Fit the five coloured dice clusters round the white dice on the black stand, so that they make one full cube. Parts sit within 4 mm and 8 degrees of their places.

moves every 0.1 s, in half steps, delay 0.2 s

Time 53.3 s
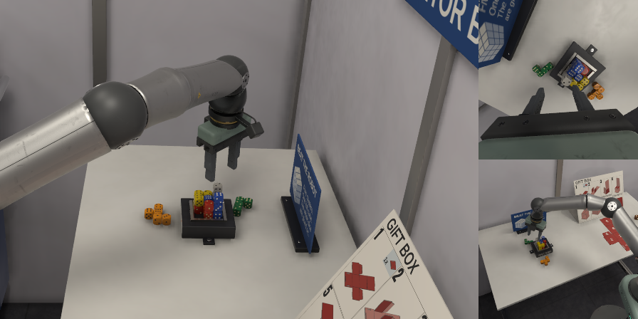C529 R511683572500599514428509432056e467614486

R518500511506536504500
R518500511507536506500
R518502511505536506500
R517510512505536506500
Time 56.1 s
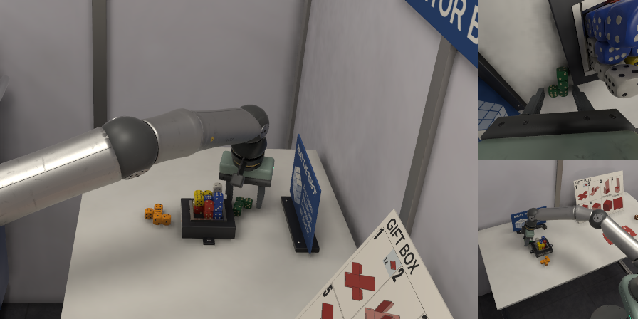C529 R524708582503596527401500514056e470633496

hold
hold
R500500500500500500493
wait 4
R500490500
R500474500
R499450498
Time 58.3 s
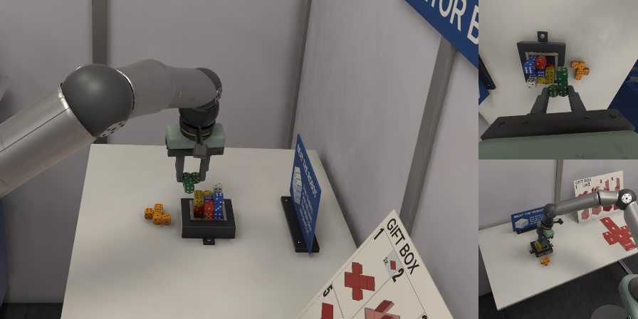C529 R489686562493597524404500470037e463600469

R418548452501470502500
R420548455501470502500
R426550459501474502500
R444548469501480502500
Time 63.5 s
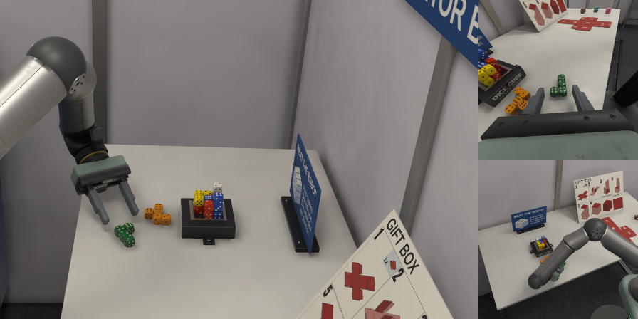C529 R461703549550551430419499441056e438612523

R503508497e509508500
R500504500
hold
hold
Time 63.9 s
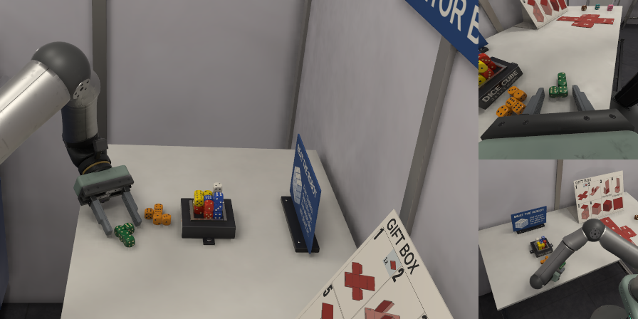C529 R462707547550551430419499441056e440615523

R500500500500500500474
hold
hold
hold
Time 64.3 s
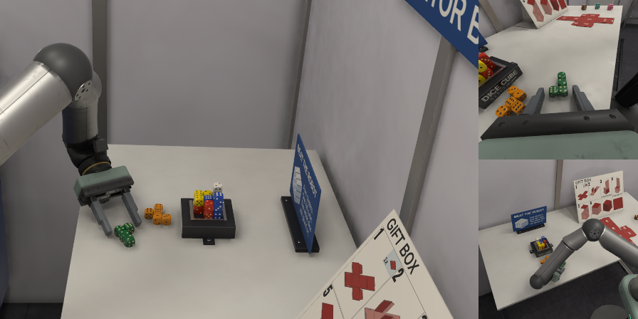C529 R462707547550551430419499441054e440615523

hold
R500500500500500500493
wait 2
R501490502
R503480501501500502500
R507474501502498510500
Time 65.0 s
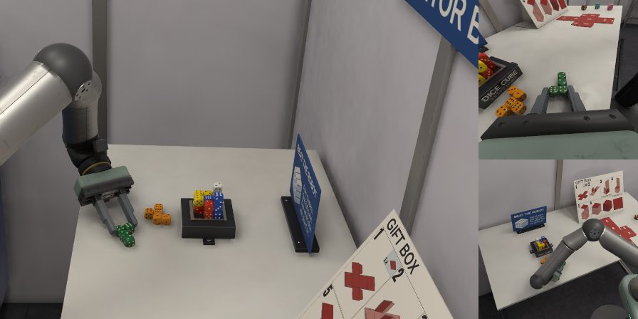C529 R462707547550551430419499441037e440615523

R513472505503496521500
R520472506504494527500
R523474507506494532500
R525478506509492533500
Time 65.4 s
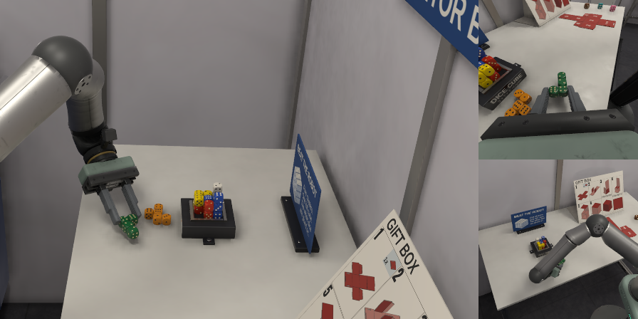C529 R465700548544559433422489439037e442609517

R526482508509490533500e529488458
R526484508509490533500
R528484507509490533500
R526482508510490531500
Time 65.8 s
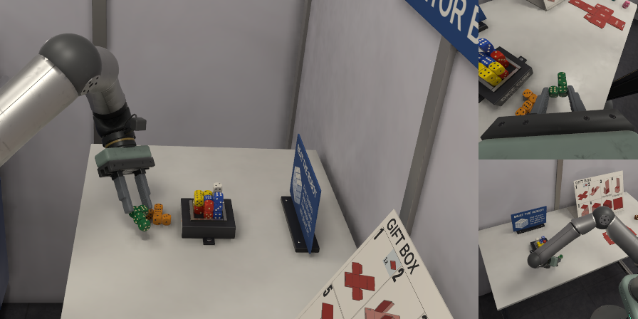C529 R470696550533572439430476433037e446606510

R526484508510490531500
R526482508511488533500
R525482506512488532500
R525484506513488529500
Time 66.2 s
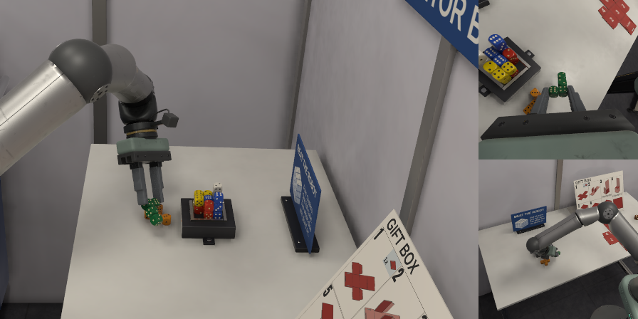C529 R477691551517584448445464425037e453605501

R524484509513486529500e531514471
R524482509514486531500
R525482506514486531500
R525484506515486528500
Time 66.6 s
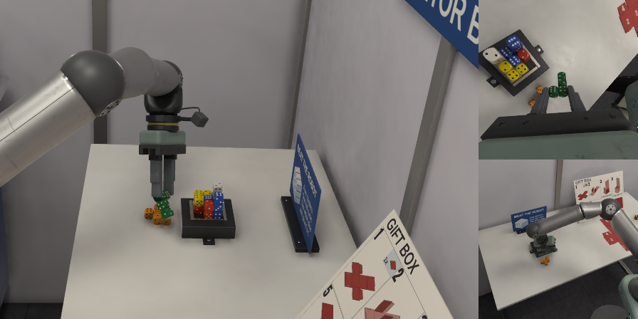C529 R483687553501591458462461416037e459607494

R524484509517486527500
R525482506517486527500
R525482506517486527500
R524484509519486527500
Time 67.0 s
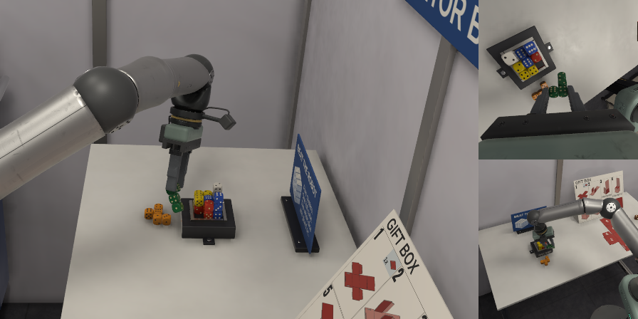C529 R488684554487594468478465409037e463610491

R524484509519486527500
R526482508518486525500
R526482508520486524500
R524486509522486525500
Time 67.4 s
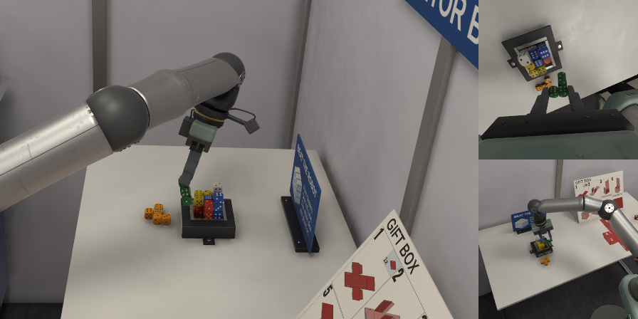C529 R493680556470593478495476403037e467617488

R524490509522488525500
R521498508519488522500
R516504506516490517500
R511506504510494508500
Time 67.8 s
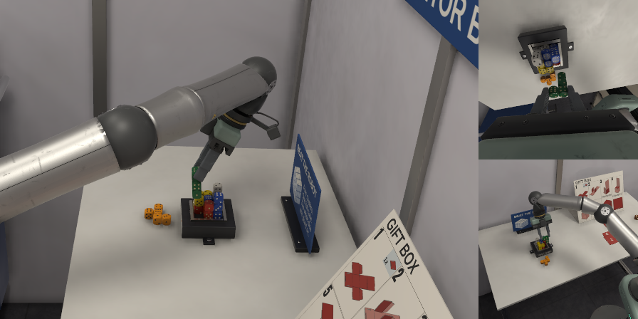C529 R500677558453588491509494401037e471627491

R505506502504498505500
R501506502
R500504500
hold
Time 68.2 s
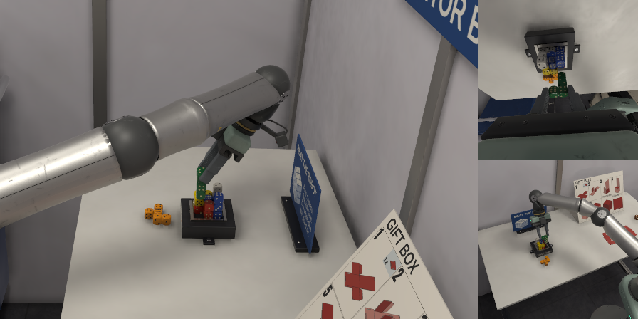C529 R501679558449586494512500401037e471631493

hold
hold
R499504498
R498510496
R498520496
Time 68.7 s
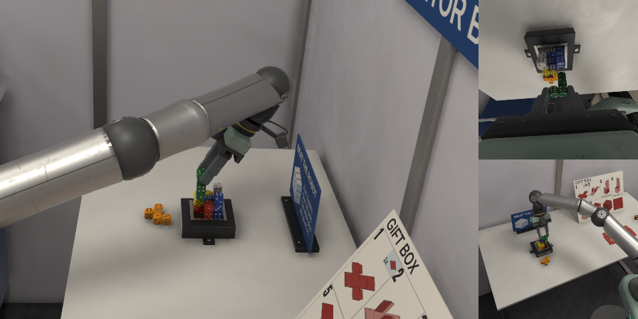C529 R501679558449586494512500401037e471631492

R500528500502500499500
R502532499
R502530499
R500524500
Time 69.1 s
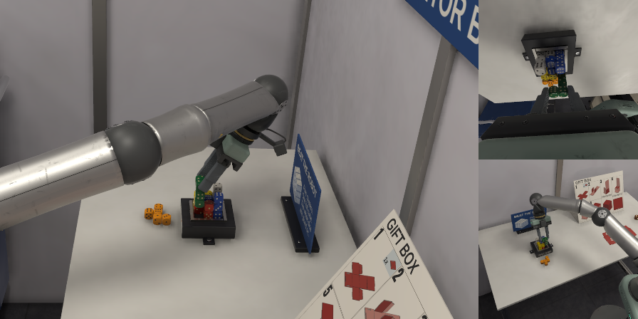C529 R501685558450586494512500401037e473632490

R498520501
R500514500e506514499
R501508502
R503506501
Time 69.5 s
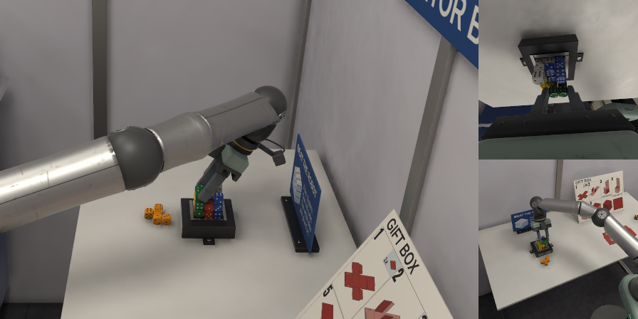C529 R501689558449586494512501401037e474635490

hold
R500504500
hold
hold
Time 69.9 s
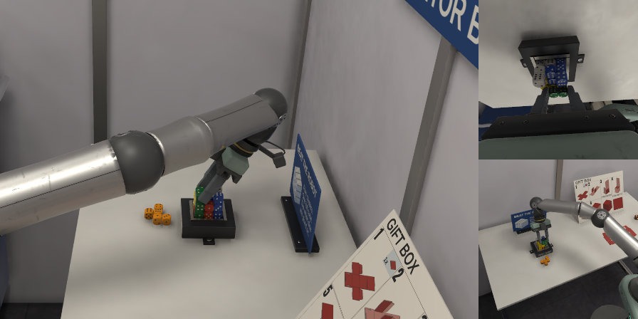C529 R501690558449586495512501401037e474636490

R500500500500498500515
hold
hold
hold
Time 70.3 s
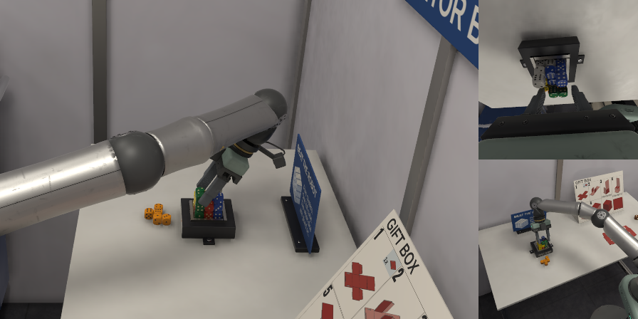C529 R501690558450586494513501401052e474636490

R500500500
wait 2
R503488501
R503478501499502498500
R493470503500502491500
R483470506501500484523
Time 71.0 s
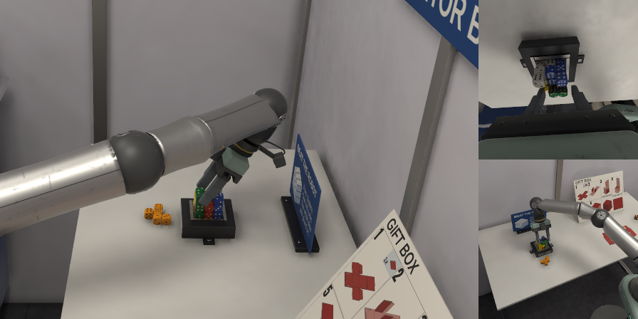C529 R501689558450586494513501401052e473635490

R466484511502502475500
R451506514501504469500
R444524512502502466500
R443538515504502465500
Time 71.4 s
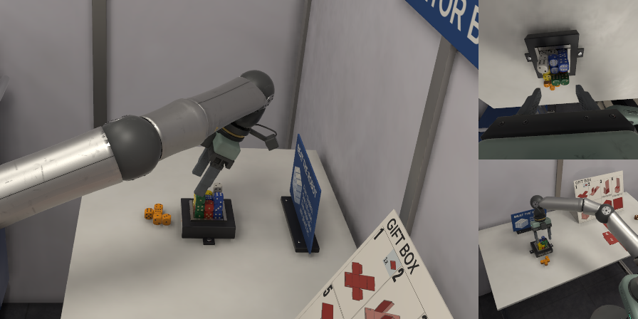C529 R496684560463593495511499401075e472621483

R445550514505504467500e483456486
R448552511504502470500e481466498
R460546509503502477500e484476508
R475536507501502484500e489486509
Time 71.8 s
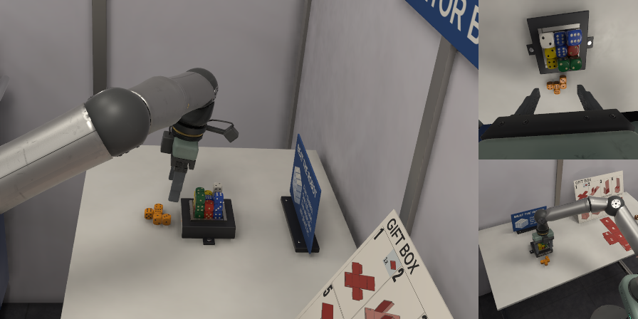C529 R483694563488599498509499400075e467611480

R488522503
R496510500501500497500
R500504500
hold
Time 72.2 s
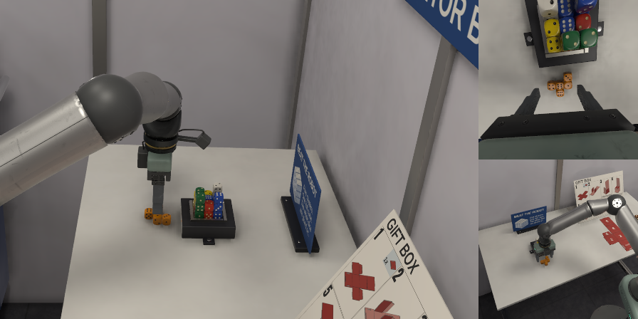C529 R478700564499600499508499400075e466609481

hold
R502514495
R503528492500502500500
R502532495
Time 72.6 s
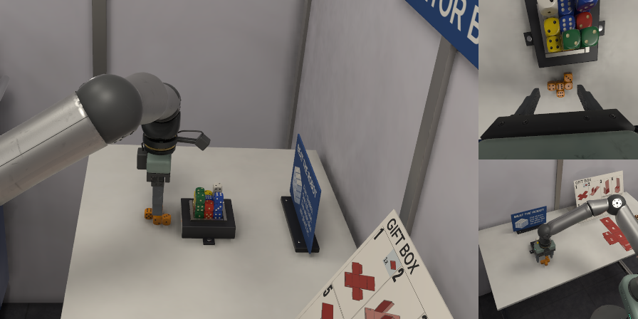C529 R478701564499600499508500400075e466609481

R502528499500502500500
R502518499
R500508500
R498502501
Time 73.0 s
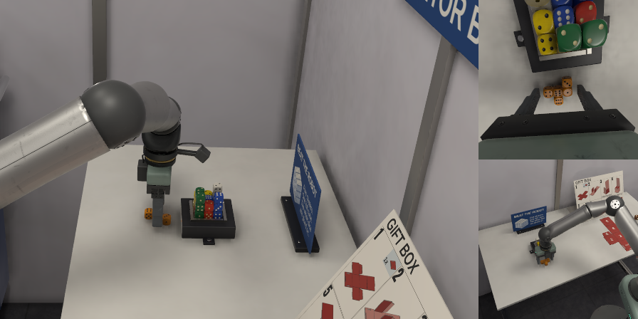C529 R479708563499600499506499400075e467612482

hold
R500500500500500500474
R500500500
hold
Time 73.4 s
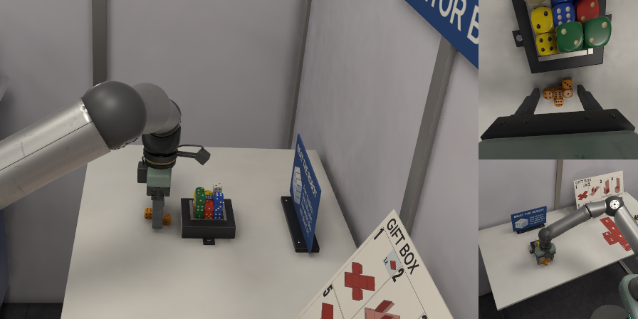C529 R479708563499600499506499400075e467612482

hold
hold
R500500500500500500492
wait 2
R500490500
R500480500500502500500
R503472501500512500500
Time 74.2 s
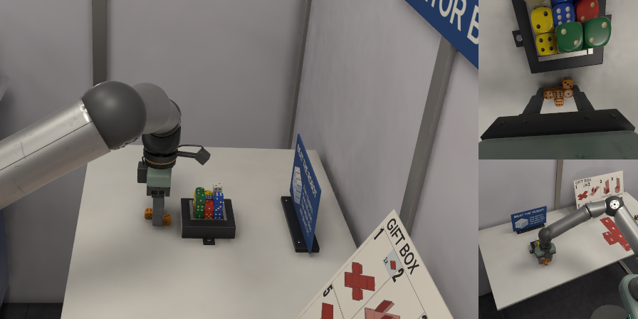C529 R479708563499600499506499400056e467612482

R506468499500522500500
R508470498500530500500
R510472498500534500500
R511474499500536500500e492488497
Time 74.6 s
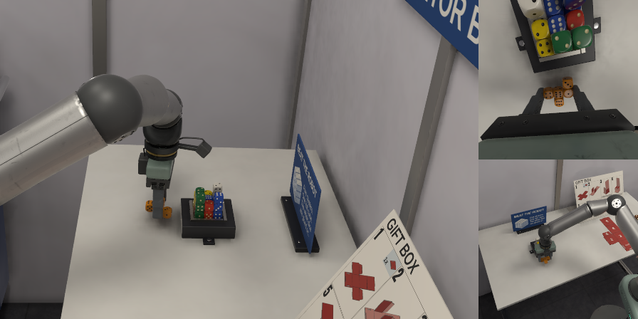C529 R479702563499600499497499400056e465609481

R511474499500538500500
R511474499500538500500
R511472499500536500500
R511472499498536501500
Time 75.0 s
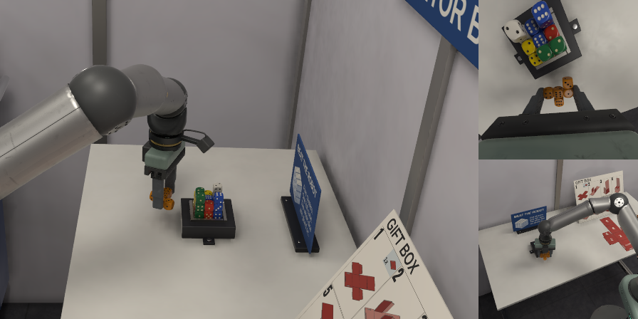C529 R482696563499600500466500406056e463604481

R513474499500536500500
R511474499500536500500
R511474499500536500500
R511474499500536500500
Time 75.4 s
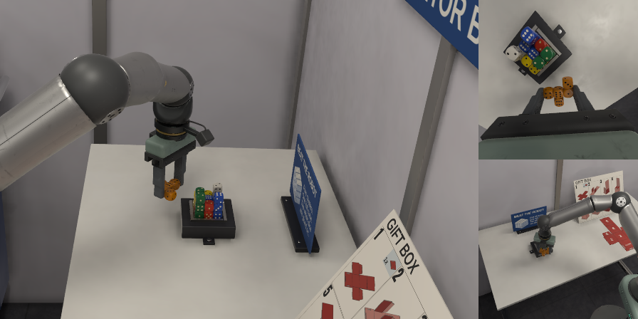C529 R484690563499600500444499417056e460602481

R510476498500536500500e493490499
R511482499500536500500e496494500
R511488499500536500500
R511494499500536500500
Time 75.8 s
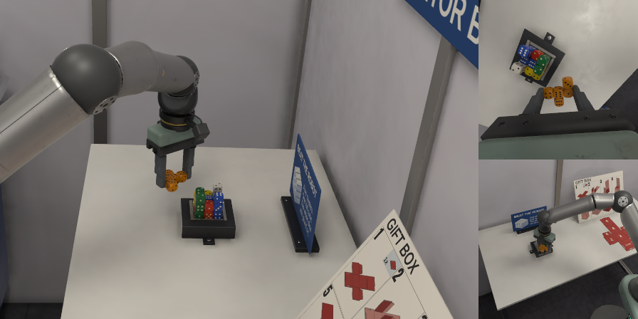C529 R486684562499600501421499439056e458598482

R511496499500536500500
R513500499500538500500
R511500499500538500500
R511500499500536500500
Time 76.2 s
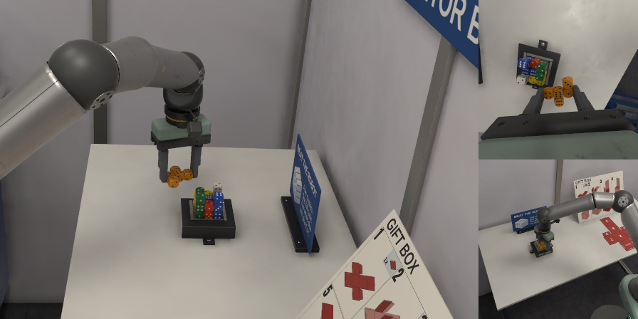C529 R489683562499600501407499463056e456597483

R511498499500536500500
R511498499500536500500
R511500499500536500500e500502504
R511500499500536500500e502502504
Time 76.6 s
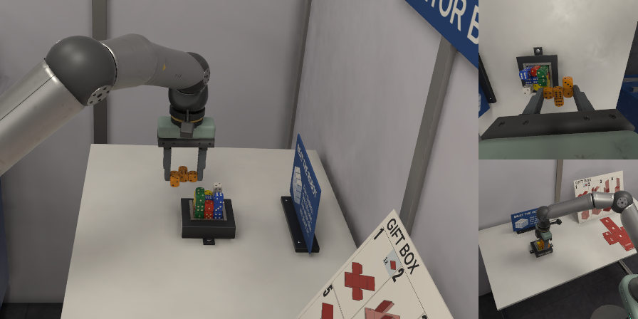C529 R491683562499600501400499492056e455597485

R513500499500536500500e498500505
R511498499500536500500e496498506
R510500498500536500500e496500506
R510500498500536500500
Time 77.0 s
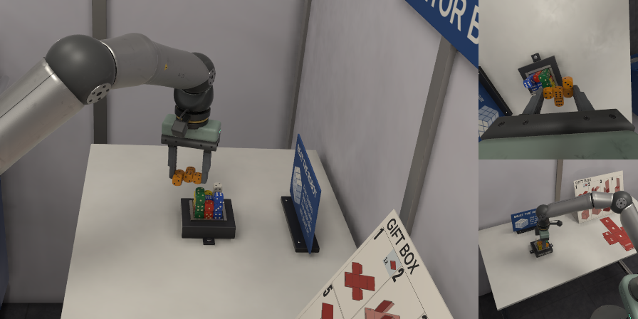C529 R494683562499600501402499520056e455597486

R511498499500536500500
R511498499500536500500
R511500499500536500500
R511500499500538500500
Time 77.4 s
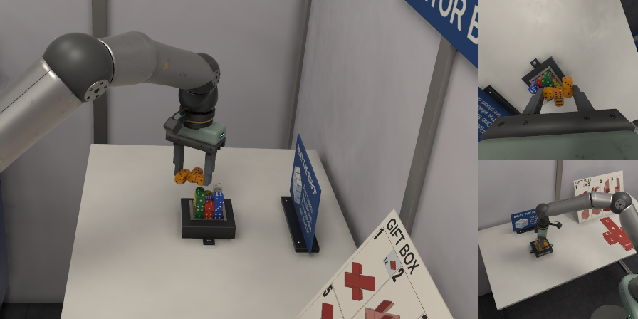C529 R496682562500600502411499546056e454597487

R511500499500536500500
R511498499500536500500
R510498498500536500500
R510500498500536500500
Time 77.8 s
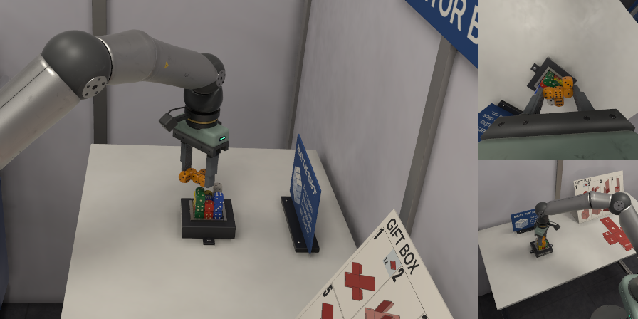C529 R498683562500600501426499567056e453597489

R511500499500536500500e502504504
R511500499500536500500e502504504
R513500499500538500500e499502507
R511500499500536500500e499502507
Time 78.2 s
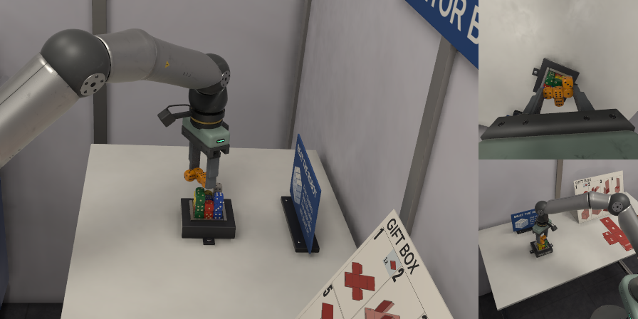C529 R501682562500600501451499587056e453597490

R508500498500536500500
R510502498500534500500
R509504500500528500500
R504508500500516500500
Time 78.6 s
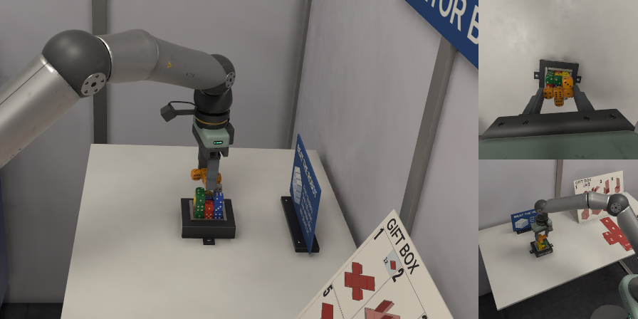C529 R503682561501600501474499597056e452597492

R502508499500506500500
R500506500500502500500
R500504500
hold
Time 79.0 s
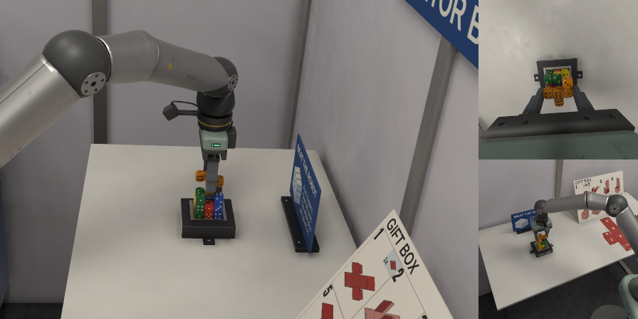C529 R504684561501600501488499599056e452598493

hold
hold
R500504500499502503500
R500508500
R500510500499500503500
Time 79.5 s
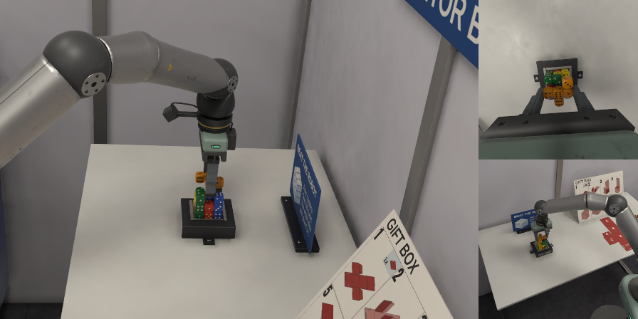C529 R504684561501600501488499599056e453599493

R500510500
R500512500
R500512500
R499512498
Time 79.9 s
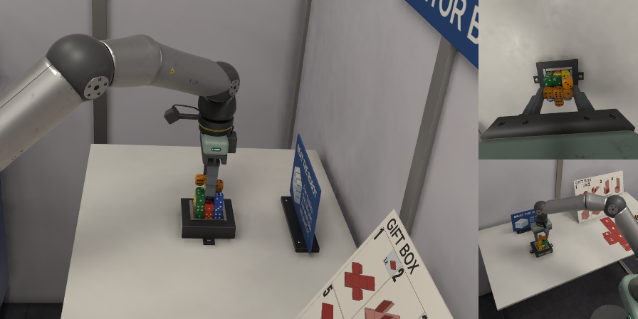C529 R504686561499600500488499599056e453600493

R499516498
R500514500
R498508501
R500504500
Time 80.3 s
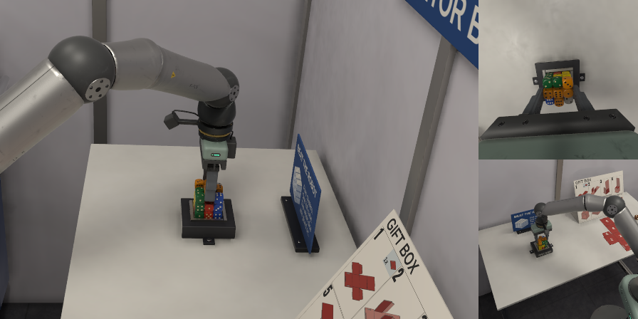C529 R504690561499600500488499599056e454601494

R500504500
hold
hold
hold
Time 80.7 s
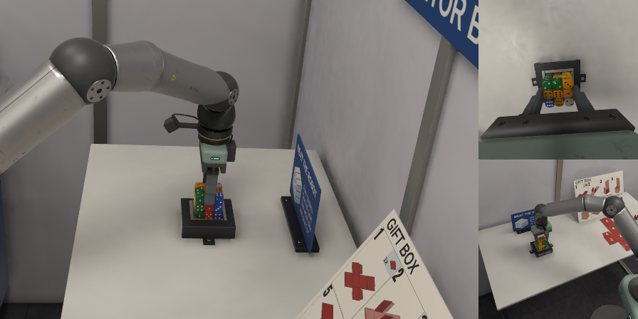C529 R504691561499600500488499599056e454601494

R500502500500500500515
hold
hold
hold
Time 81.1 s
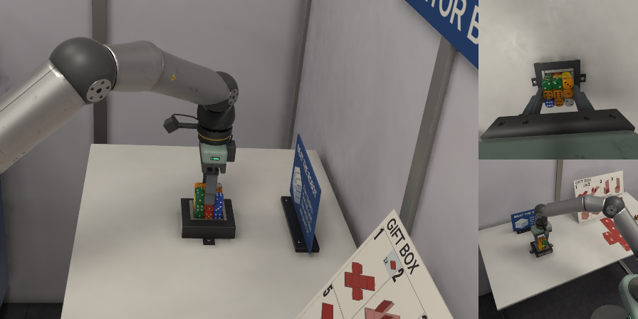C529 R504691561499600500488499599057e454601494

hold
hold
R500490500500500500539
R500476500
R500454500
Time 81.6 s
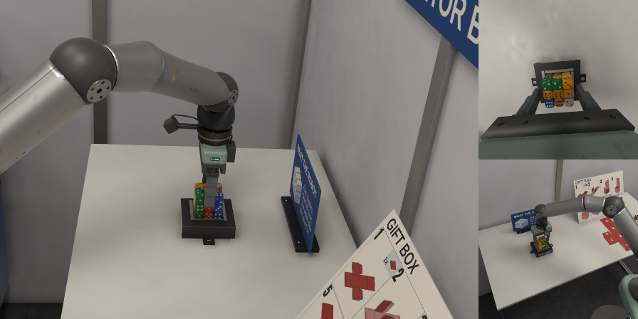C529 R504691561499600500488500599071e454601494

R500436500
R500426500e490480487
R500422500
R502438499
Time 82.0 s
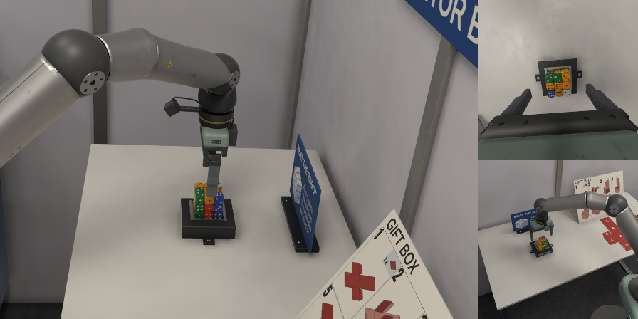C529 R504680561499600501488499599110e452598493

R501456502
R500478500
R500492500
R500498500
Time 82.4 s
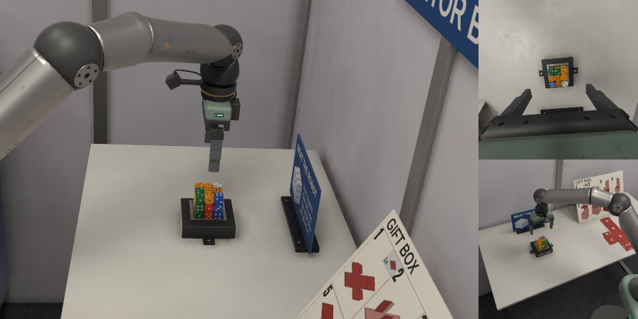C529 R504667561499600500488499599110e450594492

hold
hold
hold
hold
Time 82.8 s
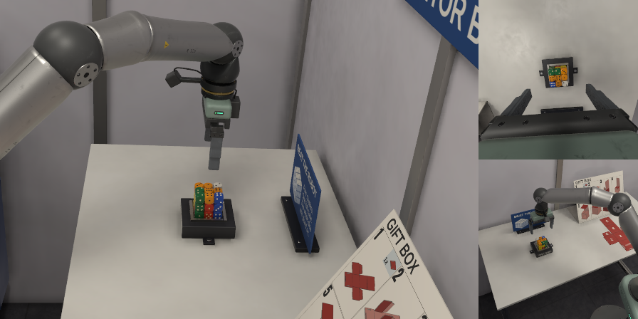C529 R504667561499600500488500599110e450594492

hold
hold
hold
hold
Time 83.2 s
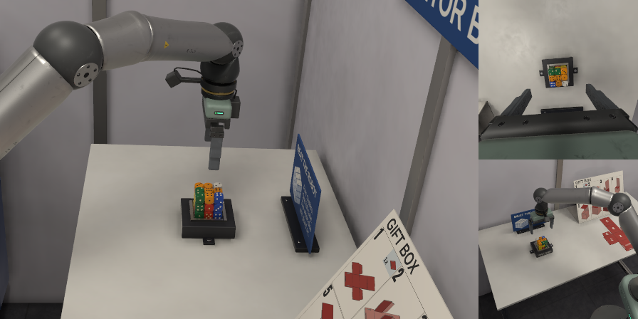C529 R504667561499600500488500599110e450594492

done
